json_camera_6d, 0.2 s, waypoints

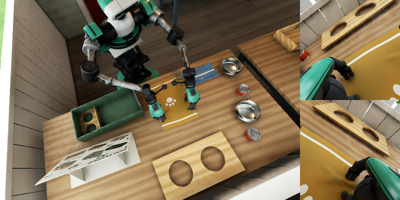R 76 98 966, 23 40 89, 36 81 -46, 32, tips 15 25 123, 23 72 125, 6 72 124, -10 41 64, -21 39 58. L 251 28 979, 1 49 87, -35 -82 46, 42, tips 14 -19 124, 24 -75 125, 6 -75 125, -10 -40 66, -21 -39 59. Base. Camera 1733, -10 -43 -90
{"right": {"position": [0.076, 0.098, 0.966], "rotation": [0.904, -0.424, -0.044, 0.360, 0.814, -0.456], "gripper": 0.032, "thumb": [0.015, 0.025, 0.123], "index": [0.023, 0.072, 0.125], "middle": [0.006, 0.072, 0.124], "ring": [-0.010, 0.041, 0.064], "little": [-0.021, 0.039, 0.058]}, "left": {"position": [0.251, 0.028, 0.979], "rotation": [-0.936, 0.311, -0.167, -0.353, -0.815, 0.459], "gripper": 0.042, "thumb": [0.014, -0.019, 0.124], "index": [0.024, -0.075, 0.125], "middle": [0.006, -0.075, 0.125], "ring": [-0.010, -0.040, 0.066], "little": [-0.021, -0.039, 0.059]}, "base": [0.000, 0.000, 0.000]}

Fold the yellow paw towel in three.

{"right": {"position": [0.077, 0.100, 0.969], "rotation": [0.906, -0.421, -0.041, 0.362, 0.821, -0.441], "gripper": 0.003, "thumb": [0.017, 0.045, 0.118], "index": [0.022, 0.061, 0.123], "middle": [0.006, 0.062, 0.121], "ring": [-0.010, 0.041, 0.061], "little": [-0.020, 0.039, 0.056]}, "left": {"position": [0.252, 0.031, 0.982], "rotation": [-0.935, 0.312, -0.168, -0.354, -0.814, 0.459], "gripper": 0.021, "thumb": [0.016, -0.037, 0.121], "index": [0.023, -0.066, 0.124], "middle": [0.006, -0.066, 0.123], "ring": [-0.010, -0.040, 0.063], "little": [-0.021, -0.039, 0.057]}, "base": [0.000, 0.000, 0.000]}
